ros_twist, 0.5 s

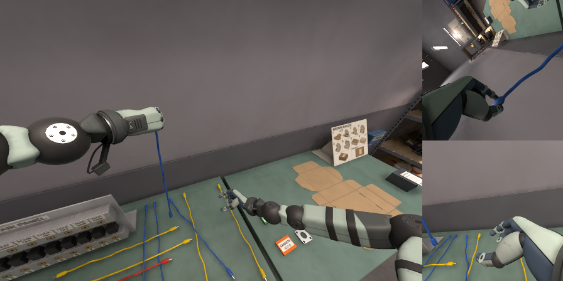R 480 0 1032, -15 83 -53, 98 18 0, 29, tips 12 11 105, 12 68 106, 5 37 62, -9 34 56. L 475 201 1419, 94 25 -22, -26 97 -1, 2, tips 11 -29 104, 14 -49 106, 5 -38 53, -9 -37 47. Base. Camera 142 10 1590, 81 9 -58, 11 -99 0

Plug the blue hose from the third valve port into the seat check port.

right_twist: {linear: {x: 0.000, y: 0.000, z: 0.000}, angular: {x: 0.00, y: 0.00, z: 0.00}}
right_gripper: {position: 0.028}
right_thumb: {thumb_x: 0.000, thumb_y: 0.000, thumb_z: 0.000}
right_index: {index_x: 0.000, index_y: 0.000, index_z: 0.000}
right_middle: {middle_x: 0.000, middle_y: 0.000, middle_z: 0.000}
right_ring: {ring_x: 0.000, ring_y: 0.000, ring_z: 0.000}
left_twist: {linear: {x: 0.000, y: 0.000, z: 0.000}, angular: {x: 0.00, y: 0.00, z: 0.00}}
left_gripper: {position: 0.000}
left_thumb: {thumb_x: 0.001, thumb_y: -0.003, thumb_z: -0.001}
left_index: {index_x: 0.000, index_y: 0.000, index_z: 0.000}
left_middle: {middle_x: 0.000, middle_y: 0.000, middle_z: 0.000}
left_ring: {ring_x: 0.000, ring_y: 0.000, ring_z: 0.000}
cmd_vel: {linear: {x: 0.000, y: 0.000}, angular: {z: 0.000}}
